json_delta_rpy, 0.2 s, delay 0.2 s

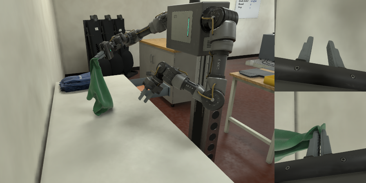R 614 -182 1208, 79 51 -34, 29 18 94, 4. L 411 82 999, 58 -13 -81, -82 -7 -57, 32. Base. Camera 787 1028 1446, -32 -88 -36, -94 35 -2

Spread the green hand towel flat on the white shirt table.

{"right": {"position": {"x": 3.7, "y": 6.1, "z": 9.7}, "rotation": {"roll": 0.5, "pitch": -1.0, "yaw": 0.4}, "grip": 0.00}}
